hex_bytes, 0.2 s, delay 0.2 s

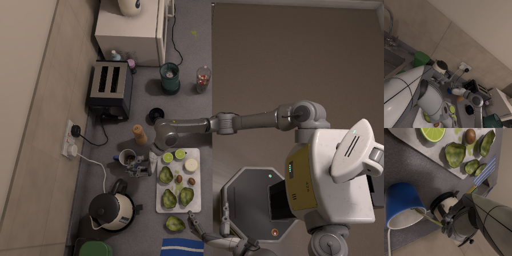R -227 1158 240, -96 18 -21, 28 59 -76, 0, tips 17 42 133, 27 55 135, 7 55 135, -11 47 60. L 87 918 58, -19 40 90, 93 -22 29, 104, tips 9 10 133, 25 -111 135, 6 -113 135, -11 -113 131. Camera 2219, 3 94 35, 100 -4 0

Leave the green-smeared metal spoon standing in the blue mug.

80C7F880A81780D819FEC80080080080780C803800800800800800800800800800800800800000800800800800800800800800800800800800
